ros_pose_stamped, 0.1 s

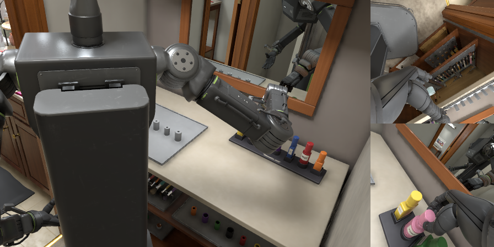R 305 -648 955, 8 4 -100, 88 -48 5, 20, tips 12 21 104, 20 54 106, 5 53 105, -8 36 47, -18 35 43. L 146 114 815, 64 -73 22, -5 25 97, 81, tips 13 10 103, 18 -89 104, 3 -90 105, -11 -90 102, -24 -88 86. Base. Camera -620 -2 1621, 78 -28 -56, -28 -96 8
right_pose: {position: {x: 0.3054, y: -0.6476, z: 0.9555}, orientation: {x: 0.858, y: 0.512, z: 0.042, w: 0.003}}
right_gripper: {position: 0.0201}
right_thumb: {thumb_x: 0.0122, thumb_y: 0.0208, thumb_z: 0.1043}
right_index: {index_x: 0.0201, index_y: 0.0538, index_z: 0.1057}
right_middle: {middle_x: 0.0049, middle_y: 0.0530, middle_z: 0.1052}
right_ring: {ring_x: -0.0082, ring_y: 0.0358, ring_z: 0.0469}
right_little: {little_x: -0.0183, little_y: 0.0348, little_z: 0.0430}
left_pose: {position: {x: 0.1458, y: 0.1141, z: 0.8154}, orientation: {x: 0.568, y: 0.256, z: 0.230, w: 0.747}}
left_gripper: {position: 0.0806}
left_thumb: {thumb_x: 0.0127, thumb_y: 0.0103, thumb_z: 0.1033}
left_index: {index_x: 0.0177, index_y: -0.0890, index_z: 0.1043}
left_middle: {middle_x: 0.0033, middle_y: -0.0895, middle_z: 0.1053}
left_ring: {ring_x: -0.0105, ring_y: -0.0901, ring_z: 0.1021}
left_little: {little_x: -0.0236, little_y: -0.0879, little_z: 0.0857}
base: {forward: 0.0000, left: 0.0000, turn_left: 0.000}

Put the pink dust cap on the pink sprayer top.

right_pose: {position: {x: 0.3046, y: -0.6473, z: 0.9481}, orientation: {x: 0.858, y: 0.512, z: 0.041, w: 0.003}}
right_gripper: {position: 0.0050}
right_thumb: {thumb_x: 0.0141, thumb_y: 0.0354, thumb_z: 0.1005}
right_index: {index_x: 0.0183, index_y: 0.0428, index_z: 0.1023}
right_middle: {middle_x: 0.0048, middle_y: 0.0481, middle_z: 0.1034}
right_ring: {ring_x: -0.0082, ring_y: 0.0359, ring_z: 0.0467}
right_little: {little_x: -0.0178, little_y: 0.0340, little_z: 0.0436}
left_pose: {position: {x: 0.1458, y: 0.1139, z: 0.8154}, orientation: {x: 0.569, y: 0.255, z: 0.230, w: 0.747}}
